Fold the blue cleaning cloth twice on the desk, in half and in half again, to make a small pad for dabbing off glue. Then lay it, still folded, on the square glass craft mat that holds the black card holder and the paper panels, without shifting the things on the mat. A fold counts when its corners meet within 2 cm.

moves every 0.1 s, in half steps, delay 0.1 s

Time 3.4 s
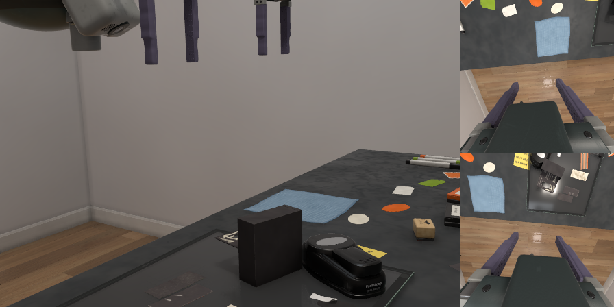C511 R478503441500600500441500419080e439453403 L523502519500600500441500419080e493450565

hold
R500504500 L500504500
R500514500e500514500 L500512500e500512500
R500526500e500528500 L500526500e500528500
R500540500e500540500 L500540500e500542500
R500550500e500548500 L500550500e500546500
R500556500e500552498 L500556500e498546502
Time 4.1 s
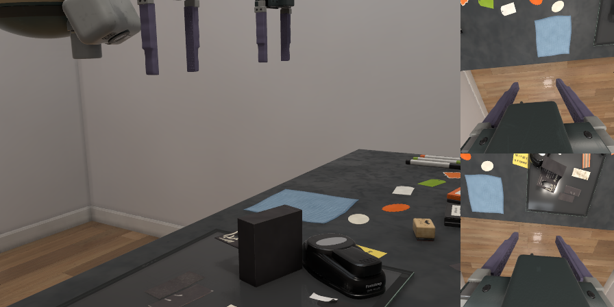C511 R478508441500600500441500419080e439458403 L523507518500600500441500419080e493455565

R500554500e500550498 L500554500e498546500
R500546500e500546500 L500548500e500546500
R500544500e500544500 L500544500e500546500
R500544500e500544500 L500544500e500546500
R500546500e500546500 L500546500e500546500
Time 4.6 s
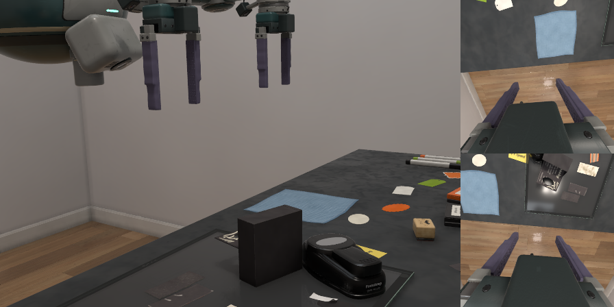C511 R478519441500600500441500419080e439470403 L523518518500600500441500419080e493466565

R500544500e500546500 L500546500e500546500
R500548500e500548500 L500548500e500546500
R500546500e500546500 L500544500e500546500
R500546500e500546500 L500546500e500546500
R500544500e500544500 L500544500e500546500
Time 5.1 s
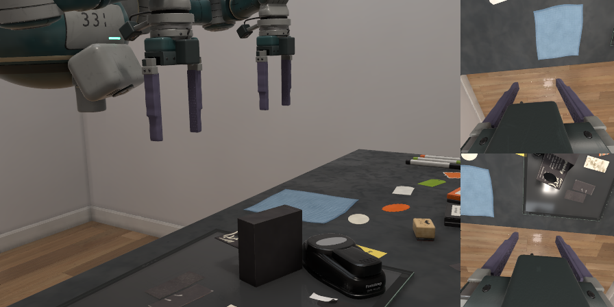C511 R478532441500600500441500419080e439481403 L523531519500600500441500419080e493478565

R500546500e500546500 L500546500e500546500
R500540500e500542500 L500540500e500546500
R500528500e500534500 L500528500e502542500
R500514500e500520500 L500514500
R500504500
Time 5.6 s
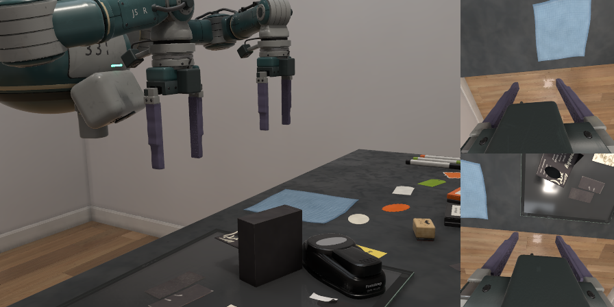C511 R478542441500600500441500419080e439491403 L523541519500600500441500419080e493489565

hold
hold
hold
R514506509501486494460 L505506495498514498460
R528510518503472487460 L512512487494530499460
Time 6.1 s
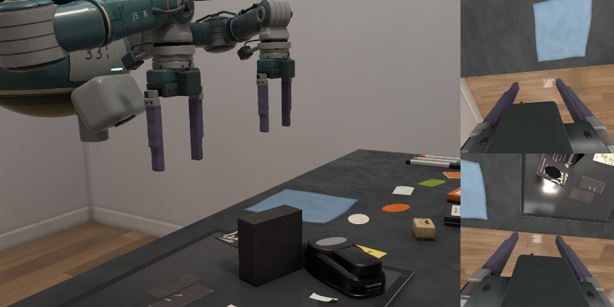C511 R478542441500600500441500419080e439492403 L523541519500600500441500419080e493489565

R543516528504458479460 L518518480492544500460
R550518532503450475460 L522520477491550498500
R553520536505446474460 L523520475489554498500
R555518537505444474463 L524522477489554498460
R555518537504444472500 L523522475489556498460
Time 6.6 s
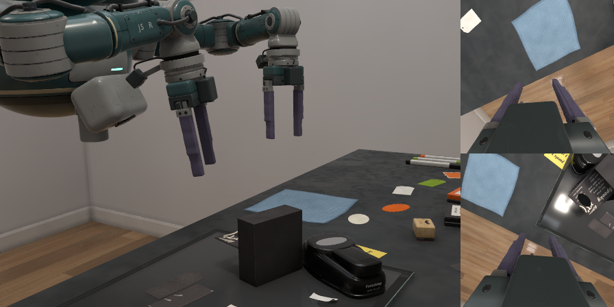C511 R489547449517598507478511403046e440495405 L527546513499600492414495449059e495491563

R555520537504444471500 L523522475489558496467
R555520535506444472500 L523522475489558496500
R557520537506444472500 L523522475489558496500
R557518537504444472500 L523522475489558498500
R555518537504444472500 L523522475489556498500
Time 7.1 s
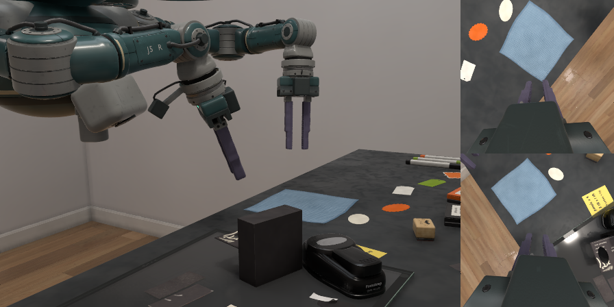C511 R503551458532592523528514405022e441501408 L533551507495599484400495496022e498494558

R555518537504444472500 L523524475489556498500
R557522535506444472500 L524528477489556496500
R554532533506448472500 L522536477489552496500
R547544531505452476500 L520542479491546496500
R541550528504460481500 L517548482493540497500
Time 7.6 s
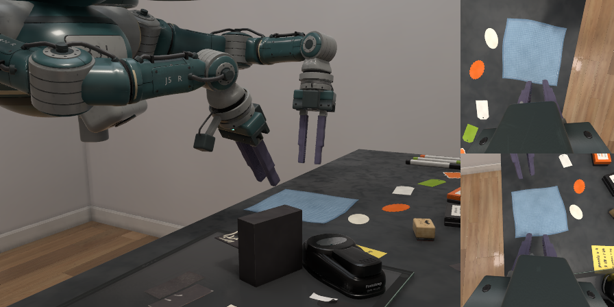C511 R516558467536583543570506429022e444507415 L539558501488597479409498541022e503499550

R531546520503470485500 L514546487495532497500
R517530511502484489500 L509530494498518498500
L503512497
hold
hold
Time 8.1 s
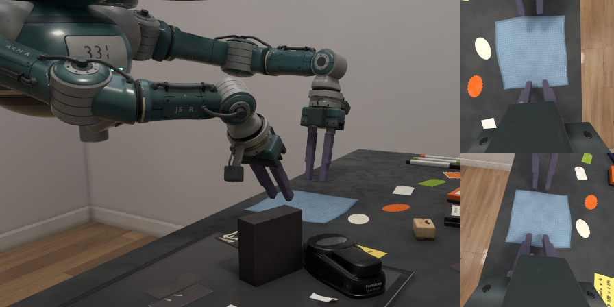C511 R521565470535579551582500443022e447511426 L541566499485597479418500557022e505503544

hold
R502508498 L502510500
R502522491 L508524498498502500500
R502532489500502502500 L509534496
R502530489 L510532498
R501522494 L506524499
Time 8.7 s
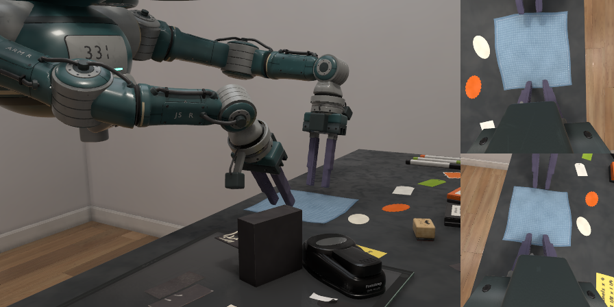C511 R521569469535579550582500443022e447512428 L542570499485596478418500558022e505505542

R502512498 L502514500
R502508502 L500508498
R503504503 L500506498
R503504503 L500508498
R502504502 L498508498
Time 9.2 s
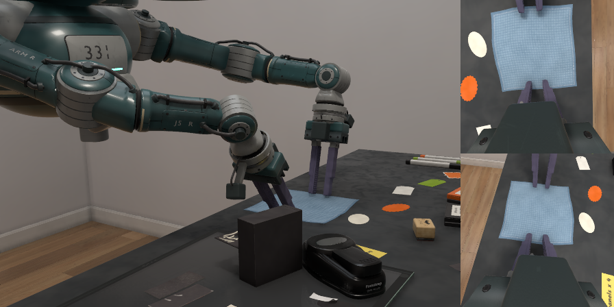C511 R522572468535579550582501442022e447513431 L543573498485596478419500558022e505507540

R500506502500500500494 L498506498500500500493
R500506502
R498506502500500500492 L498506500500500500493
hold
R496506499 L496506501
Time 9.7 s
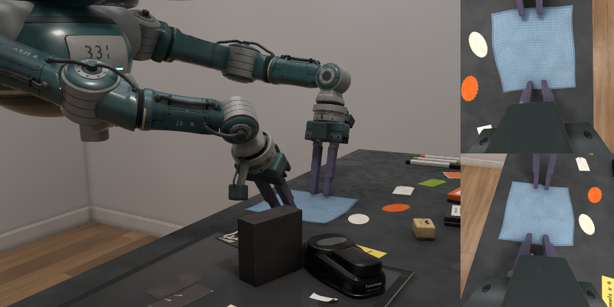C511 R523572469536579550582500442020e448512433 L543573498485596478419500558015e505507540

hold
R496506499500500502496 L496506501500500500495
hold
R496508501 L496506501500500500495
hold
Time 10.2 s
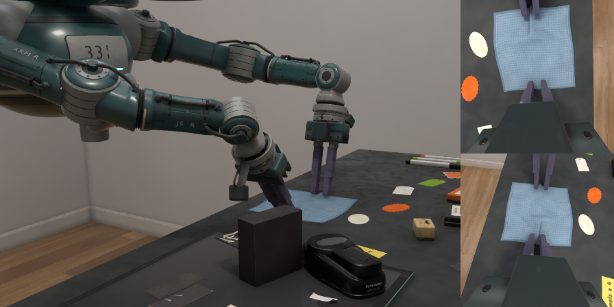C511 R523572469536578551582500442011e448512433 L543573498485596478419501558015e505507540

R494506499
hold
R494508499498500500496 L496508501500500500497
L496506501502500500497
hold
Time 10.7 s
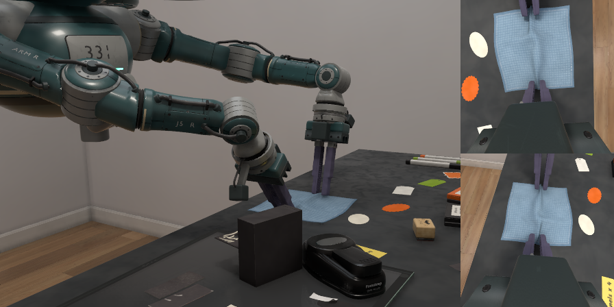C511 R523572469536578551582500442011e448512433 L543573498485596478419501558010e505507541

R496508501500500502504 L496506501500500502497
hold
R494508499 L496508501
R494508499498500502495 L496508501500500500495
L496506501
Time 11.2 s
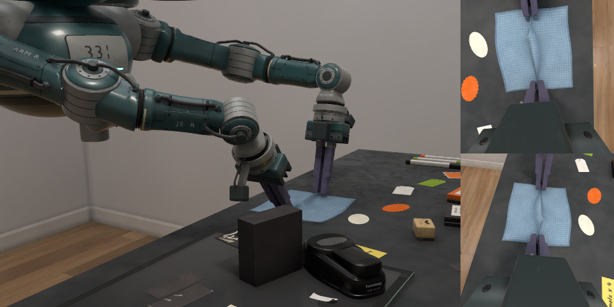C511 R523572469536578551582500442004e448512433 L543573498485596478419500558005e505507540

hold
hold
hold
hold
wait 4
R495486497496502501500 L496486499502500500500
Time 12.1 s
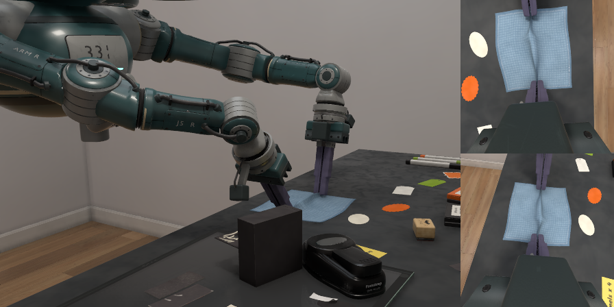C511 R523572469536578551582500442002e448512434 L543573498485596478419501558002e505507540

R496464493496502499500 L499464494502498498500
R502438489495500497500 L502438489499498496500
R507426484497498495500 L509426484497500495500
R513422475494500489500 L513424473492500491500
R516430460488500484500 L516432460489500486500
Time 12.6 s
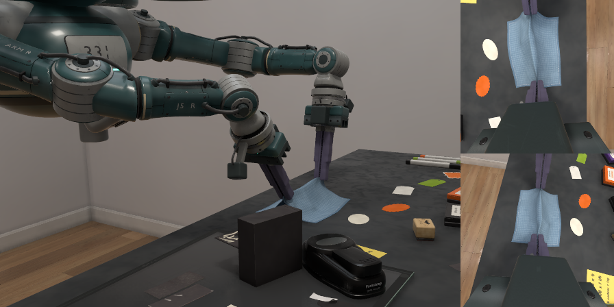C511 R523562467537579548581497442002e447509426 L543563496488597478418503557002e506503542

R521446446486500481500 L521448446486500481500
R524464442485500479500 L526464439483500477500
R527484437485500477500 L527484435483500477500
R527498437482500475500 L525496437482500475500
R518508451482500475500 L518506451482500475500
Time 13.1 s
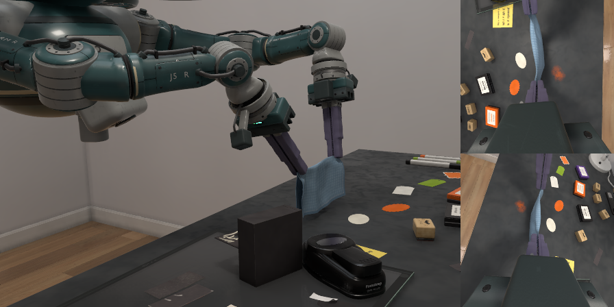C511 R529550455550577539579477443002e445505416 L549551484503594467420523556002e506501541

R507512468482500475500 L508512470482500475500
R492516491482500475500e474516465 L494516493482500475500
R478520511483500477500 L478520511483500477500
R456524532488500484500 L456524532486500484500
R440530545 L440530544
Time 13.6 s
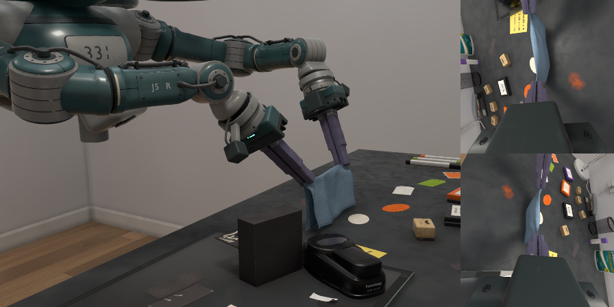C511 R529553448566570528572453449002e439509409 L550554477523586454428547551002e502503550

R433536549 L432536547
R436540544 L434540545
R445538538 L443538541
R452536535 L450536535
R463530528 L461528527
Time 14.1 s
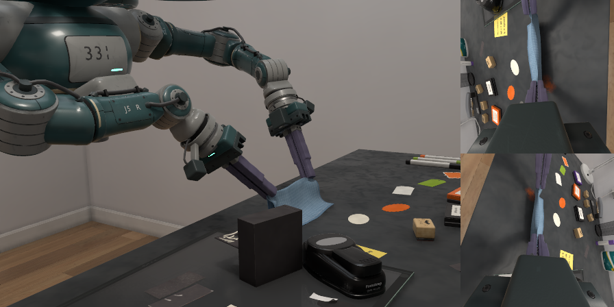C511 R514562459568569526570450450002e432518406 L535562488525584451429550549002e493496564

R472522520 L472522520
R484512512 L484512512
hold
hold
hold
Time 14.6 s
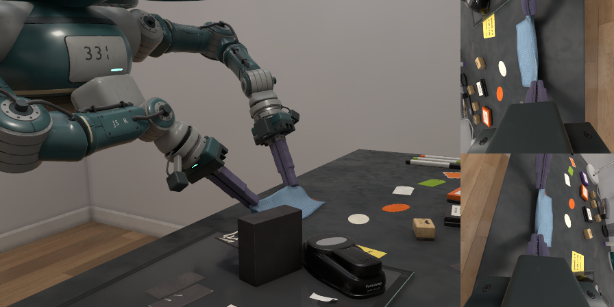C511 R508566464568569526570450450002e430523407 L528567492525584451429550550002e491493567

L500500500
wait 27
R500500500500500500514 L500500500500502500514
hold
L500500500500500500500
hold
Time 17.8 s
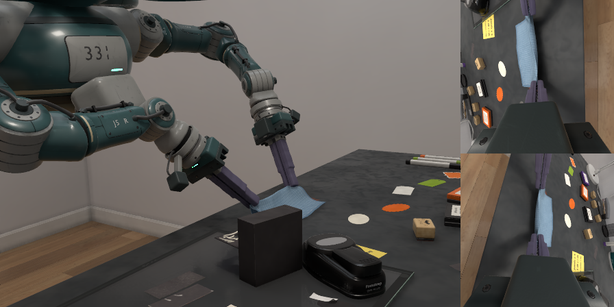C511 R508566464568569527571450450002e430523407 L528567492524584451429550550002e491493567

L500500500
hold
hold
R486500493508500510500 L499496513500494502500
R468498484517500523500 L498492529501486504500
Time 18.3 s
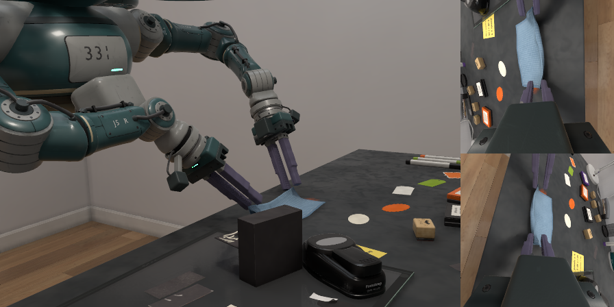C511 R508566464567569527571450450016e430523407 L528567493525584451429550550016e491493567

R459486470524508534500 L496484529504474509500
R461474459527522541508 L496478517505462515526
R465466450528532545500 L494474499506452519500
R466464444526536548500 L494476489507448521500
R460466437519544543500 L492482481507446521500
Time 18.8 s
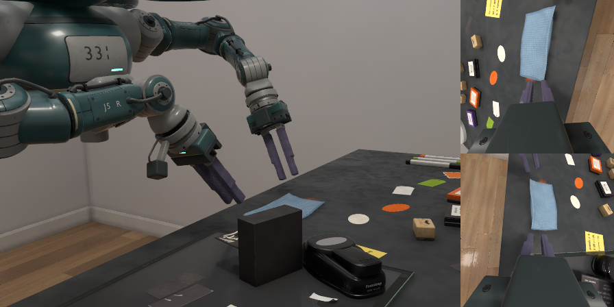C511 R499561455549580534571485432018e427517400 L527562497528588462413540528021e489490568

R454472426510552537500e478466466 L491488477507446521500
R448476419503558532500 L488494474507446521500
R445478416500560529500 L488498472507446521500e538540449
R445478416498562529500 L488500472507446521500e537538441
R445480414498560531500 L488500472506446519500
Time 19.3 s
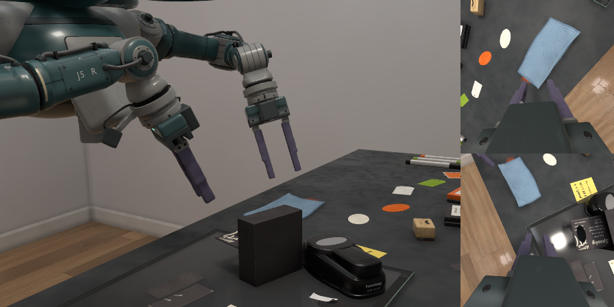C511 R487554436538590521534507406024e421509392 L524560491524595479403522486042e497500559

R445480416498560531500 L486500472507446521500
R443480414498560531500 L487500470507446521500
R443480416498560531500 L488502472507446521500
R445480414498562531500 L488506472507446521500
R446480418498558529500 L486512474506450519500
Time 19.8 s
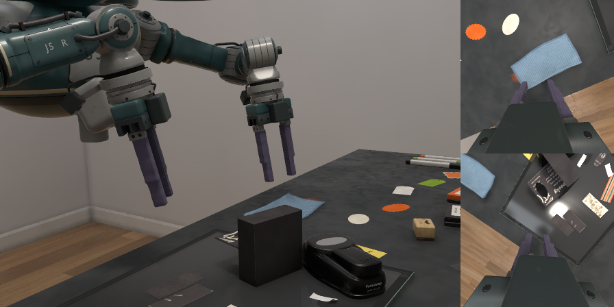C511 R473549416520598505482509402024e414503387 L521560484513599493417507445042e504508543

R448480421498556527500 L487520478506454517500
R457484433499546523500 L488526484505460515500
R466488448500536518500e491480494 L491526488504468511500
R479492470501522512500e495478495 L494518491502480508500
R491496486499510506500e500488498
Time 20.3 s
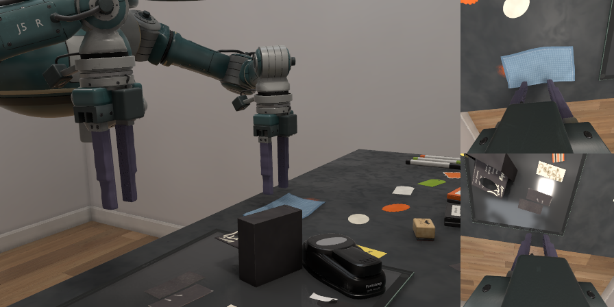C511 R463545399501600501445501417024e410498384 L519565479501600500440501420042e505512533

hold
hold
hold
L498506500
L496520501
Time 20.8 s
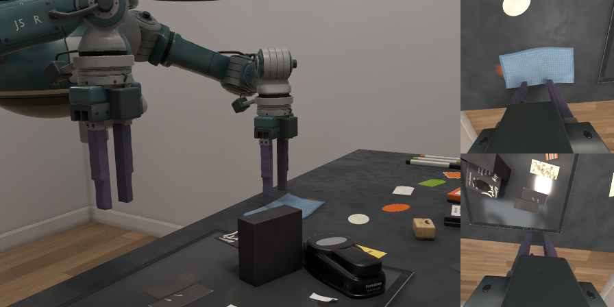C511 R462545398500600500443500418024e410497384 L519566479500600500442500419042e505513532

L494534501
L494536501
L496528501
L498518500500498498500
L500512500
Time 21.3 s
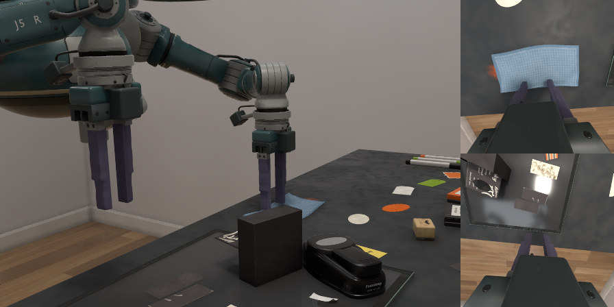C511 R462545398500600500443500418024e410497384 L517572479500600500442500419042e504516533

L500508500
L500506500500500500490
L500506500500500500490
L500506500500500500490
hold
hold
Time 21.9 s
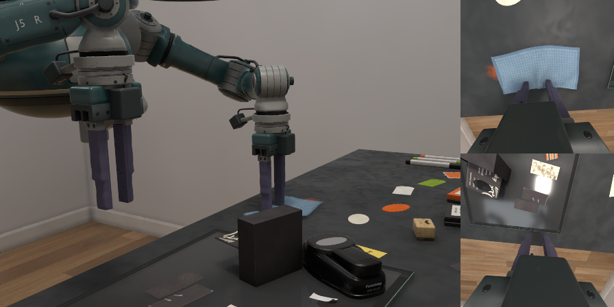C511 R462545398500600500443500418024e410497384 L518573479500600500442500418032e504516533

hold
L498504502500500500492
hold
L498506500
hold
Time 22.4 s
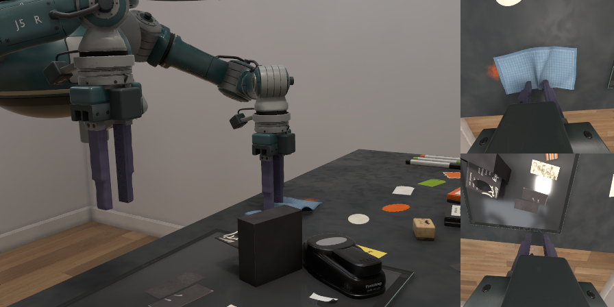C511 R462545398500600500443500418024e410497384 L518573479501600499442500418024e504516533

L498506500502500500492
hold
hold
L498504502
L498504502500500502493
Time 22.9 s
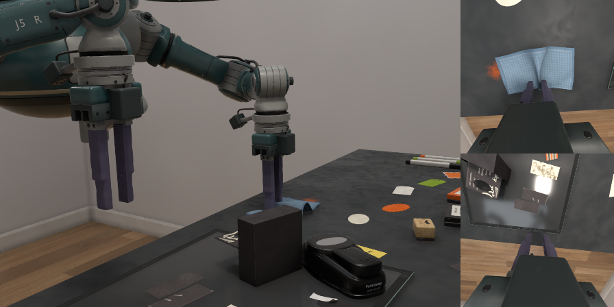C511 R462545398500600500443500418024e410497384 L518573479501600500442501418016e504516533

L498506502
hold
L498506500
L498506500500500500495
L498504500500500500495
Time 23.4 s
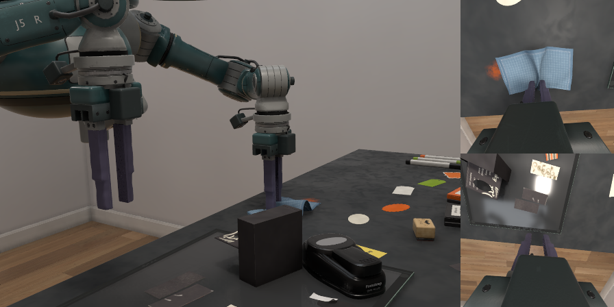C511 R462545398500600500443500418024e410497384 L518573479500600500442500418010e504516533

hold
hold
L498506502
L498506502500502500490
hold
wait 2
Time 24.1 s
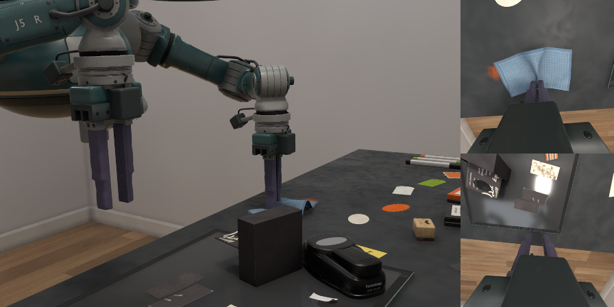C511 R462545398500600500443500418024e410497384 L518573479501600500442500419004e504516533

hold
hold
L498504500
L498502500
L498500500
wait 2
L500480502507498494500
L500456502514498489500
L500434502521500481500e519468465
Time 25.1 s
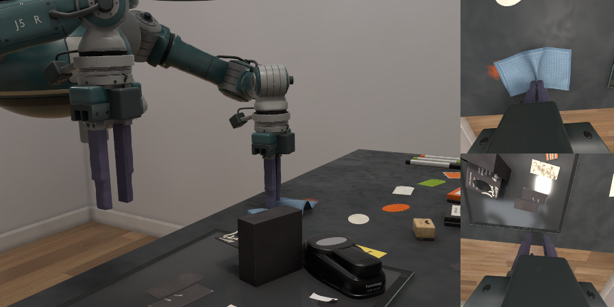C511 R462545398500600500443500418024e410497384 L518572479502600501442502418003e504516532

L502424502524502479500e524454458
L503432503528502476500e522450450
L503448505528502476500e516458450
L503464505528502476500e512456448
L506472507529504473500e510448449
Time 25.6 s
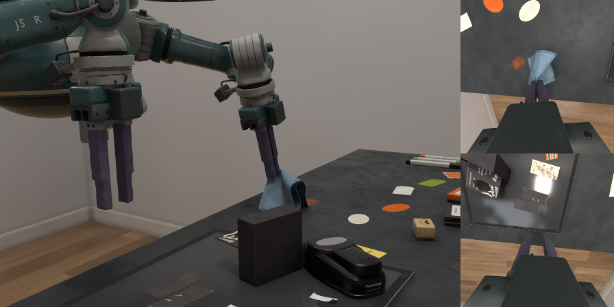C511 R462545398500600500443500418024e410497384 L518557480520596521444528422003e509506522

L508476509529502473500e505446448
L506478507528502476500e501446449
L500484502528502476500e492456434
L494494493530502475500e483466422
L483508479530502477500e472478406
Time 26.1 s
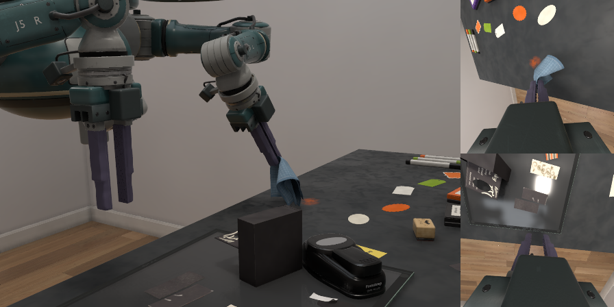C511 R462545398500600500443500418024e410497384 L519551481539583540451555432003e509494509

L474524463526500480500e456496397
L462534449516500488500e448502401
L456542436505500495500e439502407
L453546432e435506418
L453542432e434520430
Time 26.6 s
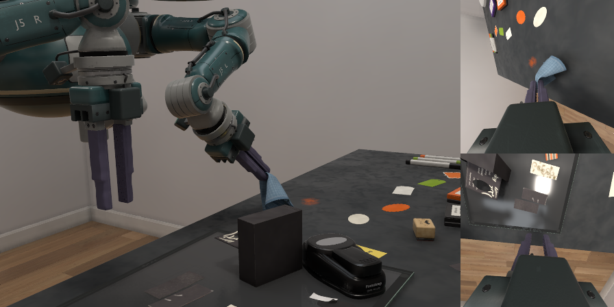C511 R462545398500600500443500418024e410497384 L512557472551566555462575446003e499492485

L456542438e437534446
L462538449e444546459
L471530459
L479524470
L488514482
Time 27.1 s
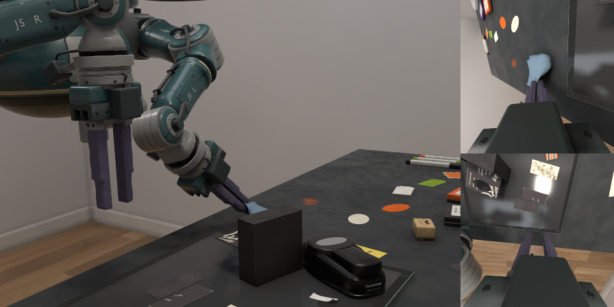C511 R462545398500600500443500418024e410497384 L502566458551566555462575445003e484500472

hold
hold
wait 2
L500500500500500500515
hold
hold
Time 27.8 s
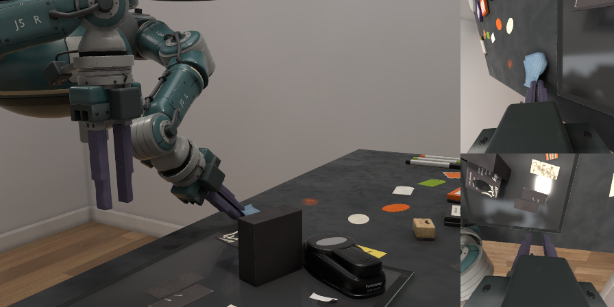C511 R462545398500600500443500418024e410497384 L501568455551567554461574445003e481502471

hold
hold
hold
hold
L492492490497500505500
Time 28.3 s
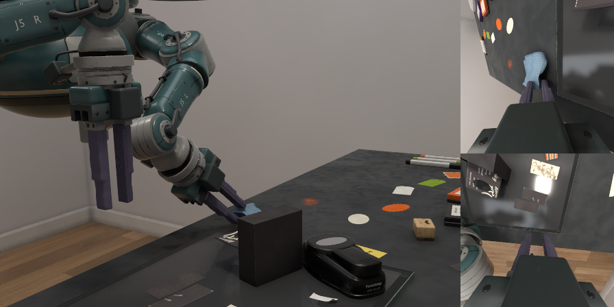C511 R462545398500600500443500418024e410497384 L501568455551567554461574445018e481502471

L482482475490500510500
L482470475476498521500
L494462489464496532500
L520458524460496535500
R500500502500500500506 L543460558462496535500
